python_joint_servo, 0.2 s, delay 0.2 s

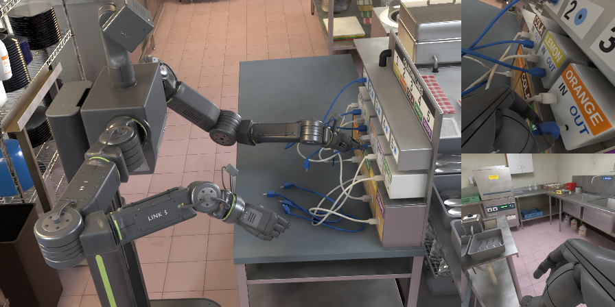R joints 94 106 -94 134 58 -42 97, 446 -365 360, 45 54 -71, 77 -64 0, 15, tips 12 20 105, 13 59 106, 5 36 62, -8 33 55, -18 32 50. L joints 41 5 -28 67 -24 -70 146, 722 175 193, 86 -19 -48, -3 -95 31, 4, tips 16 -27 104, 13 -50 106, 6 -38 52, -9 -36 47, -18 -36 42. Torso joints 813. Base. Camera 439 -1301 1178, -8 83 -55, 100 3 -9
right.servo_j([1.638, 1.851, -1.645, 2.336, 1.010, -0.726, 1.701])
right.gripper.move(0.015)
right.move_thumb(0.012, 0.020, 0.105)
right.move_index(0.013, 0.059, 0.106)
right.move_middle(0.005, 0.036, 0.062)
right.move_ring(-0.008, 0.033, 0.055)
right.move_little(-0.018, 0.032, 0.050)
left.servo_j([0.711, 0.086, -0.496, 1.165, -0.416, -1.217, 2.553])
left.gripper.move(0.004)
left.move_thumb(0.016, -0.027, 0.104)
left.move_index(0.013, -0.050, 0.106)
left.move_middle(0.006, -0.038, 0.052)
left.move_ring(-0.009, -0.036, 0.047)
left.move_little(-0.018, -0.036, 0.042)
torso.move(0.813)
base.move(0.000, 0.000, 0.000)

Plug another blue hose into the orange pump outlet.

right.move_index(0.013, 0.058, 0.105)
right.move_little(-0.017, 0.032, 0.050)
left.servo_j([0.727, 0.082, -0.495, 1.124, -0.417, -1.192, 2.559])
left.gripper.move(0.000)
left.move_thumb(0.017, -0.054, 0.092)
left.move_index(0.019, -0.022, 0.091)
left.move_ring(-0.009, -0.035, 0.047)
